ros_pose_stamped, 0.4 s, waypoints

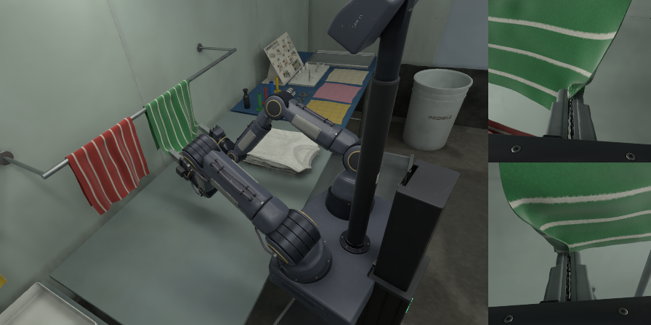R 767 -93 1085, 94 1 33, -33 0 94, 2. L 718 111 1084, 94 -1 33, 33 0 -94, 3. Base. Camera -217 599 1772, 57 -54 -61, -74 -66 -11
right_pose: {position: {x: 0.7668, y: -0.0930, z: 1.0846}, orientation: {x: 0.408, y: 0.412, z: 0.577, w: 0.575}}
right_gripper: {position: 0.0018}
left_pose: {position: {x: 0.7183, y: 0.1114, z: 1.0838}, orientation: {x: -0.406, y: 0.413, z: -0.580, w: 0.573}}
left_gripper: {position: 0.0026}
base: {forward: 0.0000, left: 0.0000, turn_left: 0.000}

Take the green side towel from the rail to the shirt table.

right_pose: {position: {x: 0.7115, y: -0.0962, z: 1.1143}, orientation: {x: 0.468, y: 0.562, z: 0.539, w: 0.419}}
right_gripper: {position: 0.0004}
left_pose: {position: {x: 0.6716, y: 0.1161, z: 1.1161}, orientation: {x: -0.465, y: 0.562, z: -0.537, w: 0.424}}
left_gripper: {position: 0.0000}
